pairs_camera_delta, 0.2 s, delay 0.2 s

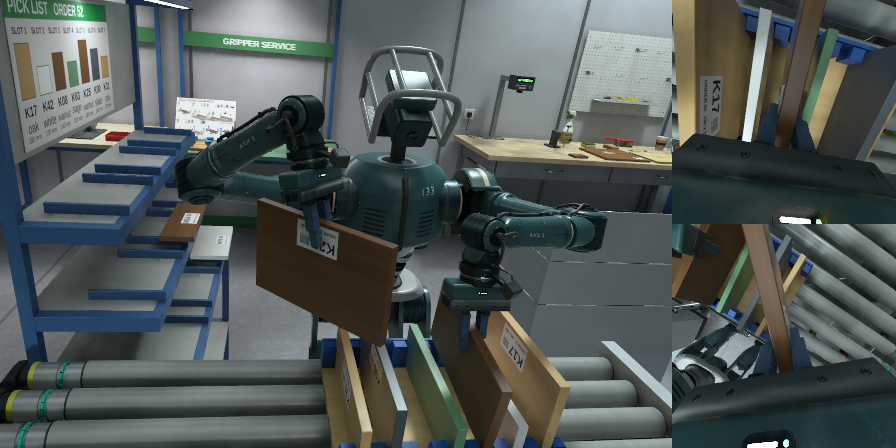R -25 24 815, 15 97 19, -62 24 -75, 18. L 243 220 864, -6 98 18, -99 -3 -15, 18. Base. Camera 1580, 8 -93 -37

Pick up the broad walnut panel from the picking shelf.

R: position x=+0 y=-3 z=+0 rotation rx=-0.1 ry=+0.0 rz=+0.0 grip=-10 | L: position x=-2 y=+16 z=+9 rotation rx=-2.7 ry=-0.1 rz=-0.1 grip=-10 | base forward=+0 left=+0 turn_left=+0.0
